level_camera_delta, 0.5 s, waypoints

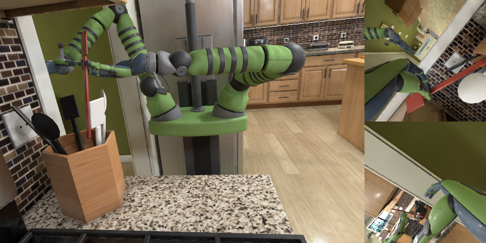R -425 49 823, 79 5 -61, -61 2 -79, 118, tips 15 -28 141, 23 110 144, 6 110 144. L -243 35 593, -66 -28 -70, 75 -19 -63, 10, tips 15 -29 147, 23 -54 143, 6 -54 144. Camera 370, -3 34 94, 100 9 0

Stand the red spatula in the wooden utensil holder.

R500500500500500500500 L493589468518499497490t501486499i499507497m500505498
